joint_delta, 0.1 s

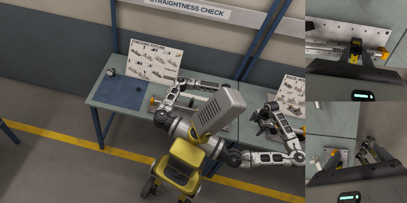R joints 129 64 -108 113 -68 100 -79, 370 -282 200, 0 0 -100, -80 -60 0, 100. L joints 93 9 -85 83 -88 96 -93, 444 -20 103, 0 0 -100, 22 -98 0, 33. Torso joints 371. Base. Camera -634 -30 1348, 56 26 -79, 52 -85 8

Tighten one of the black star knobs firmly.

R500501500501500500500500 L501497503495499503378496 B500500500
